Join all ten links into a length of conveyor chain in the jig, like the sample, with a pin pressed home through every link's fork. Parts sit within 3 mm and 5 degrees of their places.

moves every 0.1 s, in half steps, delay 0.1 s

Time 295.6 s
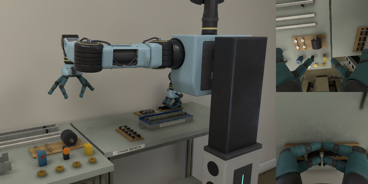C513 R554624660496600506413500450000t519493609i519508609m481509610r481491610e623548624 L429570531500600500590500543112t519592615i519409615m481468631r481531632e461523461

Rt500500498i500499498m500497497r500503497
hold
Rt500501499
Ri500499499
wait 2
R503492499
R503484499
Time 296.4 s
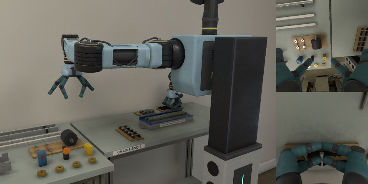C513 R554624660496600506413500450000t519493608i519507608m481508609r481491609e623548624 L429570531500600500590500543112t519592615i519409615m481468631r481531632e461523461

R503466499
R504450497
R505432491
R506424481
R508434456498498499500
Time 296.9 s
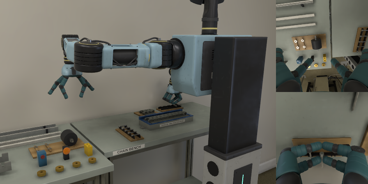C513 R555615659496600506413500450000t519493608i519507608m481508609r481491609e625546625 L429570531500600500590500543112t519592615i519409615m481468631r481531632e461523461

R512452432
R516472413496498498500
R519484403496498498500
R520494401496498498500
R520498401496498498500e525498496
